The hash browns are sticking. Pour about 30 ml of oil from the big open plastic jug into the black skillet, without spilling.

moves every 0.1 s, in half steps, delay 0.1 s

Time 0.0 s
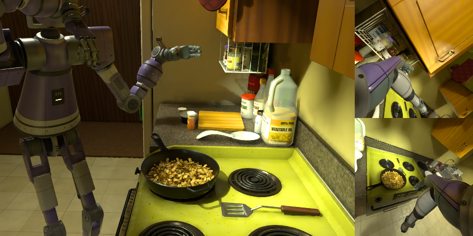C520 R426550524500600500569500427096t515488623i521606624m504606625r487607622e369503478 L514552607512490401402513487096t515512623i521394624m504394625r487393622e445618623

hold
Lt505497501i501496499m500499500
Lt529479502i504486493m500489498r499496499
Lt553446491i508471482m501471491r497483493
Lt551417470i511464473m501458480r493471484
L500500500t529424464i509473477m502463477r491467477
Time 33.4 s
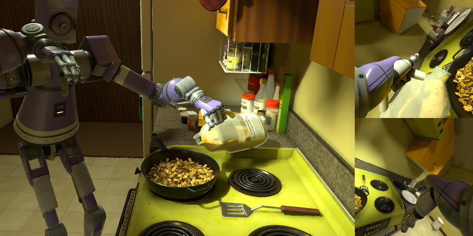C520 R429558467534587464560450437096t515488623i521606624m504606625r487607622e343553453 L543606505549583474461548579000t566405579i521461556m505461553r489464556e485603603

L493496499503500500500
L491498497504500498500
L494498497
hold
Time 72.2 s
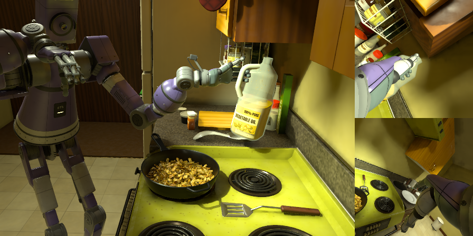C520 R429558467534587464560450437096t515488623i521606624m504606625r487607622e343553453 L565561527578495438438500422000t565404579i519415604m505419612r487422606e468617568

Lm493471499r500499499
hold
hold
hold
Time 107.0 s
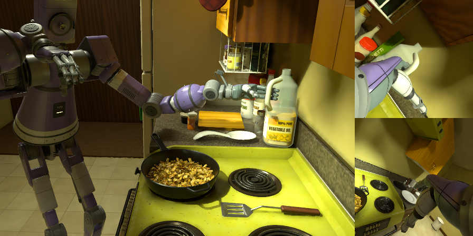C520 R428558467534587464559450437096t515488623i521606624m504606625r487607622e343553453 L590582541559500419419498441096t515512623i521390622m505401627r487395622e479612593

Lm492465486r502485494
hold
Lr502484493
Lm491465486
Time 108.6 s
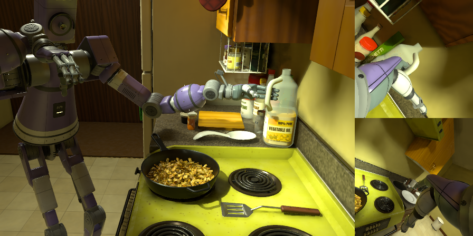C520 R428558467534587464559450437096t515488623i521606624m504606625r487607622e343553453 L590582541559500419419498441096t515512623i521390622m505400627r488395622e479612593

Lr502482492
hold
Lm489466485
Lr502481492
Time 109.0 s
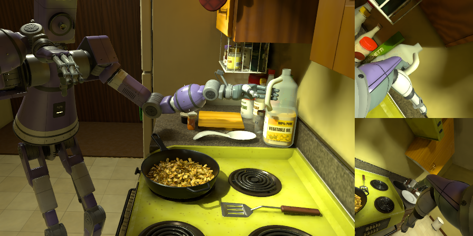C520 R428558467534587464559450437096t515488623i521606624m504606625r487607622e343553453 L590582541559500419419498441096t515512623i521390622m505400627r488394622e479612593

hold
hold
Li501524506
hold
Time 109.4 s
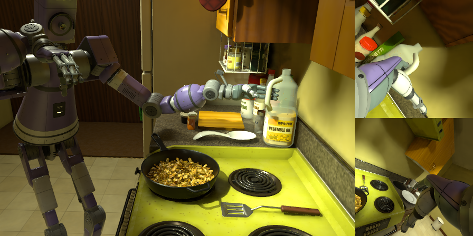C520 R428558467534587464559450437096t515488623i521606624m504606625r487607622e343553453 L590582541559500419419498441096t515512623i521390622m504400627r487393622e479612593

Lr502482491
Li501525506
hold
hold
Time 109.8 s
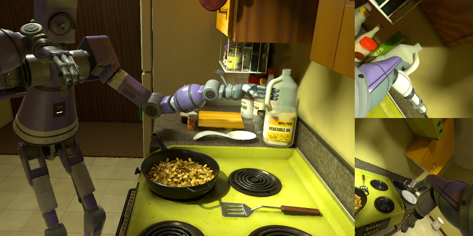C520 R428558467534587464559450437096t515488623i521606624m504606625r487607622e343553453 L590582541559500419419498441096t515512623i521390622m504400627r488394622e479612593

hold
hold
hold
Lm489465485
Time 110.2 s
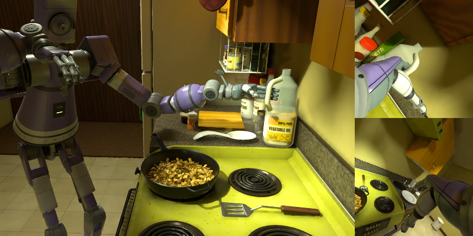C520 R428558467534587464559450437096t515488623i521606624m504606625r487607622e343553453 L590582541559500419419498441096t515512623i521390623m504401627r488394622e479612593

L507518513503498500500
L506518511503504500500
L505518510504510498500m488465485r502481490
L506518508504516498500i501526507
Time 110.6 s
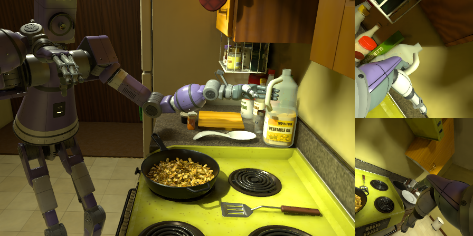C520 R428558467534587464559450437096t515488623i521606624m504606625r487607622e343553453 L590582541557500418418498443096t515512623i521389622m504400627r487393622e479612595

L507516510503520500500i501527507
L512516511503522500500i501528507
L513516512501524499500r502484492
L512516517501524499500i502528507m491470486r502485493
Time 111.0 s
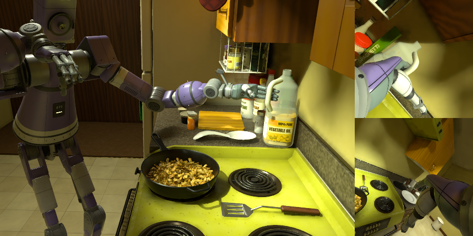C520 R427558467535586464559450437096t515488623i521606624m504606625r487607622e343553453 L588582541547500412412498453096t515512623i521389622m502396627r488390620e482608605

L509516522503524497500i502527507r502486494
L507518528503520497500m493471486
L502520530501514499500i501526507m494471486r501488495
L497520530501510499500m494471486
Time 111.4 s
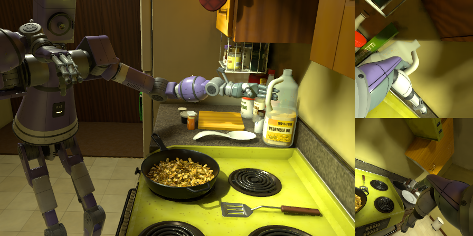C520 R427558467535586464559450437096t515488623i521606624m504606625r487607622e343553453 L587582544535500406407498465096t515512623i522389622m501396627r489389620e485599616

L494520530i500525507m495470487r500489495
L491518527r499491495
L489518526503500500500m495470487r499491496
L489514526503498500500i499526507m496470487r498492496
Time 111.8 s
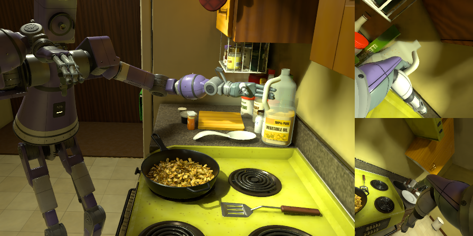C520 R428558467534587464559450437096t515488623i521606624m504606625r487607622e343553453 L584583548532500405405498468096t515512623i523388622m502397627r489389620e483596623

L489512526503494500500r498493497
L492512526m497472487r498494497
L499512518m498472487r498495497
L505512513503496500500i498523506
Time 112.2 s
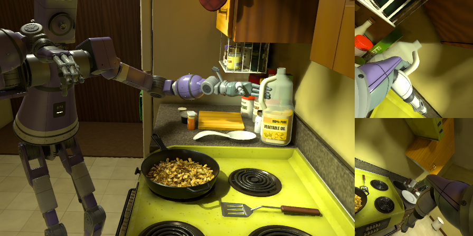C520 R428558467534587464559450437096t515488623i521606624m504606625r487607622e343553453 L581583551533500406406498467096t515512623i523389622m502396626r488389620e481599626

L506512511m499472488r499496498
Li497522506m500471488
Li497521506r499496499
Li497520505m501471488r499497499
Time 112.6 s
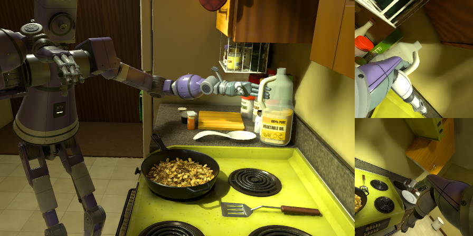C520 R428558467534587464559450437096t515488623i521606624m504606625r487607622e343553453 L581583551533500406406498467096t515512623i523390622m502396626r488390620e480599627

Li497520505
Lm502472487r499498499
Lm503472488r499499500
Li497518505
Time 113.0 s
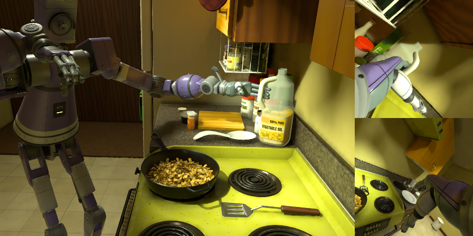C520 R428558467534587464559450437096t515488623i521606624m504606625r487607622e343553453 L581583551533500406406498467096t515512623i523390622m502395626r487390620e480599627

Lm504472488r499500500
Li496518505r500501500
Lm505472488
Lr501502501
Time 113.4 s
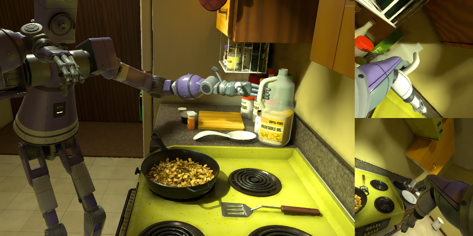C520 R428558467534587464559450437096t515488623i521606624m504606625r487607622e343553453 L581583551533500406406498467096t515512623i523390622m502395626r486391621e480599627

Lm506472488
hold
Lm506472488r500501500
Li495519505m506472488
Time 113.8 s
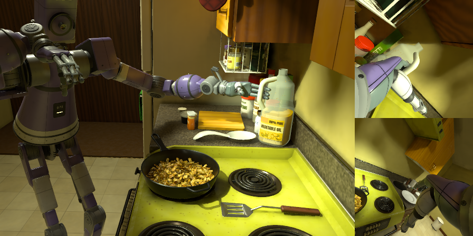C520 R428558467534587464559450437096t515488623i521606624m504606625r487607622e343553453 L581583551533501406406498467096t515512623i522390622m503395626r487392622e480599627

Lm507472488
hold
hold
Lm507472488
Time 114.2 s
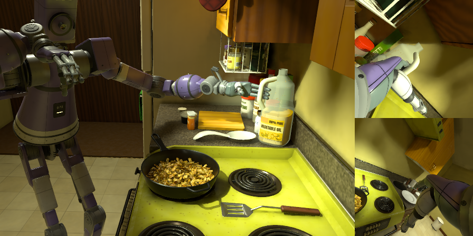C520 R428558467534587464559450437096t515488623i521606624m504606625r487607622e343553453 L581583551533501406406498467096t515512623i522390622m503395626r487393621e480600627

hold
Li495519505m507472488
hold
Lm508473487
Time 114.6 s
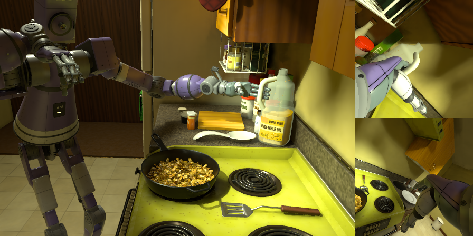C520 R428558467534587464559450437096t515488623i521606624m504606625r487607622e343553453 L581583551533501406406498467096t515512623i522390622m503394626r487393621e480600627

Li494519505
Lm508473488
hold
hold
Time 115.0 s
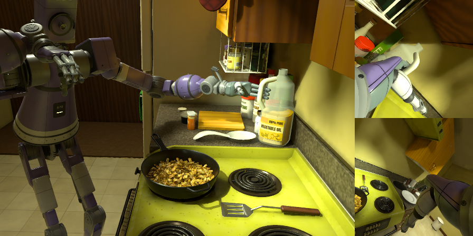C520 R428558467534587464559450437096t515488623i521606624m504606625r487607622e343553453 L581583551533501406406498467096t515512623i521390622m505395625r487393621e480600627

Li496519505
Lm506472488
hold
hold
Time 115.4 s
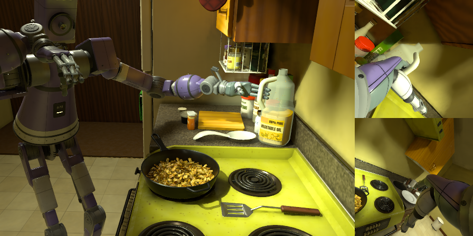C520 R428558467534587464559450437096t515488623i521606624m504606625r487607622e343553453 L581583551533501406406498467096t515512623i521390622m505395626r487393621e480600627

hold
hold
Lm505472488
Li497519505
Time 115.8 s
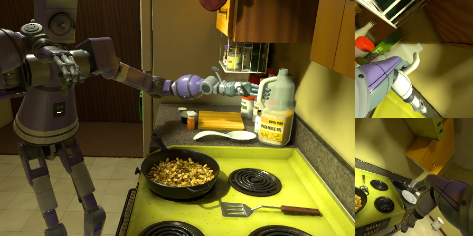C520 R428558467534587464559450437096t515488623i521606624m504606625r487607622e343553453 L581583551533501406406498467096t515512623i521390622m505394626r487393621e480600627

hold
hold
hold
hold
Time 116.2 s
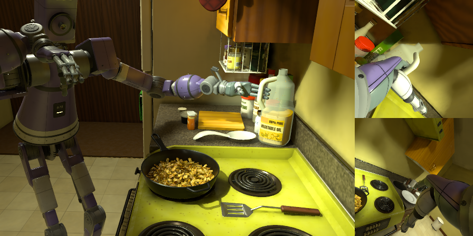C520 R428558467534587464559450437096t515488623i521606624m504606625r487607622e343553453 L581583551533501406406498467096t515512623i521390622m505394626r487393621e480600627

hold
Lm504472487
hold
hold
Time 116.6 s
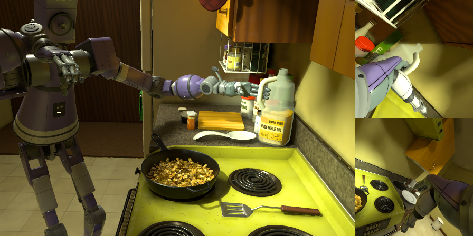C520 R428558467534587464559450437096t515488623i521606624m504606625r487607622e343553453 L581583551533501406406498467096t515512623i521390622m505394626r487393621e480600627

Lm504472488
hold
Lm503471488
hold
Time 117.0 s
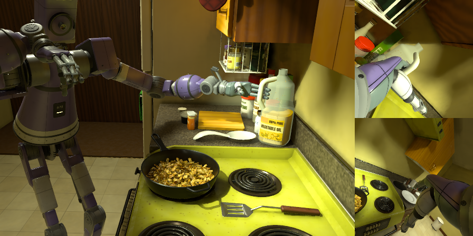C520 R428558467534587464559450437096t515488623i521606624m504606625r487607622e343553453 L581583551533501406406498467096t515512623i521390622m505395626r487393621e480600627

Li497518505
hold
hold
hold
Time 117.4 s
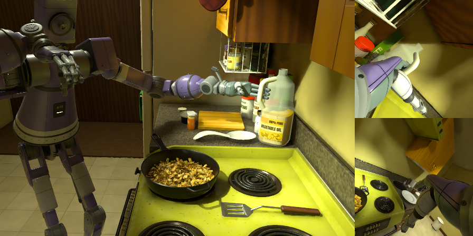C520 R428558467534587464559450437096t515488623i521606624m504606625r487607622e343553453 L581583551533501406406498467096t515512623i521390622m504394626r487393621e480600627

hold
Li498519505
Lm502472487
hold
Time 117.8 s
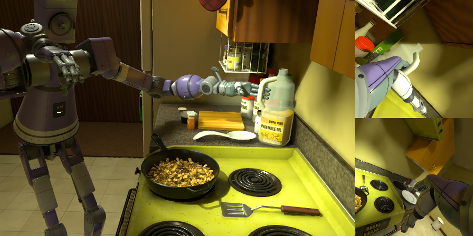C520 R428558467534587464559450437096t515488623i521606624m504606625r487607622e343553453 L581583551533501406406498467096t515512623i521390622m505394626r487393621e480600627

Li498519506m502472488
hold
Li498519506
hold
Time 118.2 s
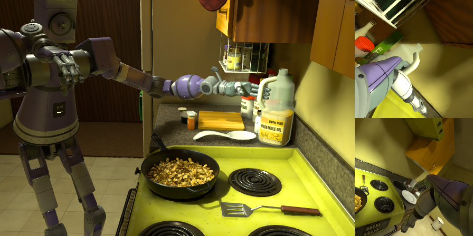C520 R428558467534587464559450437096t515488623i521606624m504606625r487607622e343553453 L581583552533501406406498467096t515512623i521388621m505394626r487393621e480600627

hold
hold
Lm501472487
hold
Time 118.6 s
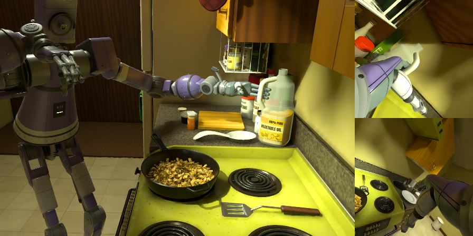C520 R428558467534587464559450437096t515488623i521606624m504606625r487607622e343553453 L581583552533500406406498467096t515512623i521387621m505394626r487393621e480600627

hold
Lm501472488
hold
hold
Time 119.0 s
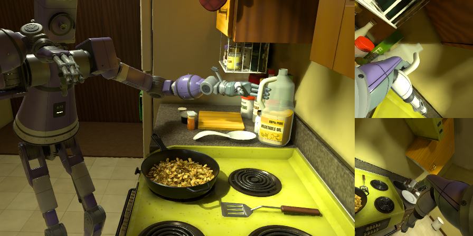C520 R428558467534587464559450437096t515488623i521606624m504606625r487607622e343553453 L581583552533500406406499467096t515512623i521388621m504395626r487393621e480600627

hold
hold
hold
Lm500471488
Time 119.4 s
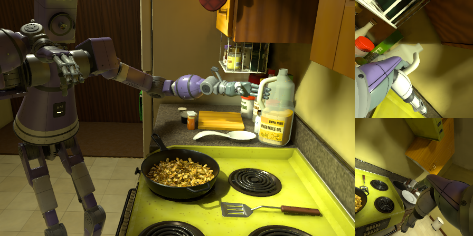C520 R428558467534587464559450437096t515488623i521606624m504606625r487607622e343553453 L581583552533500406406499467096t515512623i521388621m504395626r487393621e480600627

hold
hold
hold
Li498521506
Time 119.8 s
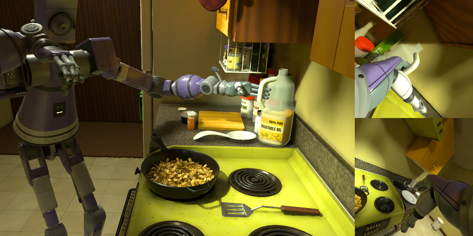C520 R428558467534587464559450437096t515488623i521606624m504606625r487607622e343553453 L581583552533500406406499467096t515512623i521388621m504395626r487393621e480600627

hold
Lm500472488
hold
hold
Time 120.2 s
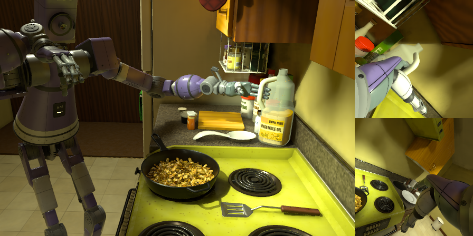C520 R428558467534587464559450437096t515488623i521606624m504606625r487607622e343553453 L581583552533500406406499467096t515512623i521389622m504394626r487393621e480600627

hold
Lm500473488
hold
hold
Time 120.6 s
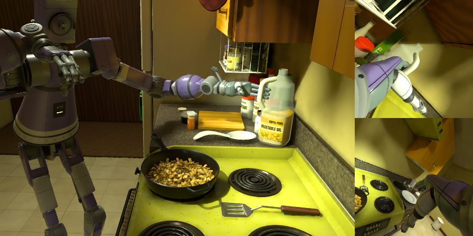C520 R428558467534587464559450437096t515488623i521606624m504606625r487607622e343553453 L581583552533500406406499467096t515512623i521389622m504395626r487393621e480600627

hold
hold
hold
hold
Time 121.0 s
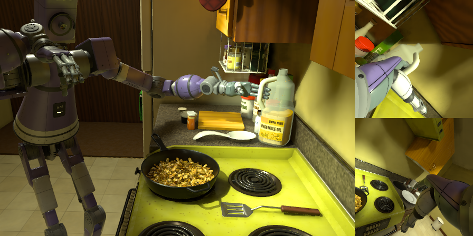C520 R428558467534587464559450437096t515488623i521606624m504606625r487607622e343553453 L581583552533500406406499467096t515512623i521389622m504395626r487393621e480600627

hold
hold
Li499519506
hold
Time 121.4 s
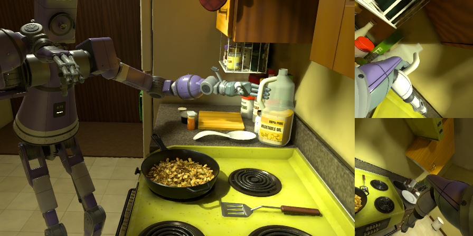C520 R428558467534587464559450437096t515488623i521606624m504606625r487607622e343553453 L581583552533500406406499467096t515512623i521389622m504395626r487393621e480600627

hold
Li499521506
hold
hold
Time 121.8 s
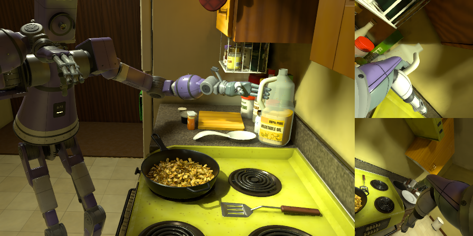C520 R428558467534587464559450437096t515488623i521606624m504606625r487607622e343553453 L581583552533500406406499467096t515512623i521388621m504395626r487393621e480600627

hold
hold
hold
hold
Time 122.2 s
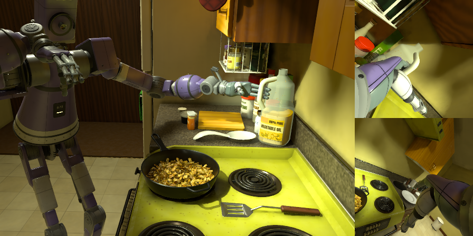C520 R428558467534587464559450437096t515488623i521606624m504606625r487607622e343553453 L581583552533500406406499467096t515512623i521390622m504395626r487393621e480600627

hold
hold
hold
hold
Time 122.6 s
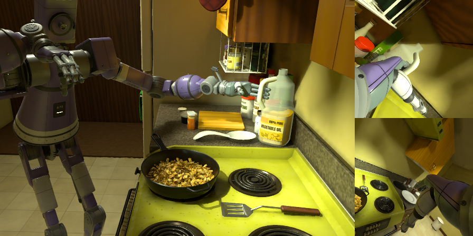C520 R428558467534587464559450437096t515488623i521606624m504606625r487607622e343553453 L581583552533500406406499467096t515512623i521390622m504395626r487393621e480600627

hold
Lm499472488
hold
hold
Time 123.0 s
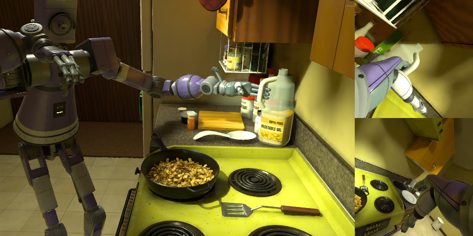C520 R428558467534587464559450437096t515488623i521606624m504606625r487607622e343553453 L581583552533500406406499467096t515512623i521390622m504395626r487393621e480600627

hold
hold
hold
hold
